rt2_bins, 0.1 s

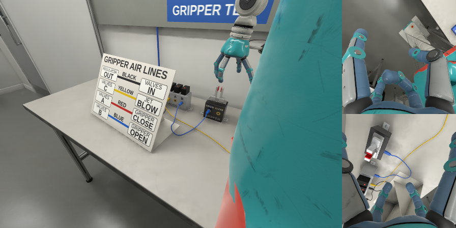R 219 -586 229, 9 5 -99, 26 96 7, 109, tips 0 -95 109, 95 0 109, 0 28 123, -28 0 123. L 415 47 601, 0 0 -100, 0 -100 0, 50, tips 0 32 123, 73 0 123, 0 -32 123, 17 0 79. Base. Head -57 35. Camera 123 -74 412, 44 -69 -58, -84 -54 0

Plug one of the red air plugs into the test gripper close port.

0 128 128 128 128 128 128 33 128 128 128 128 128 128 128 128 128 128 128 128 128 128 128 128 128 128 155 128 128 128 128 128 128 128 128 128 128 128 128 102 128 128 128 128
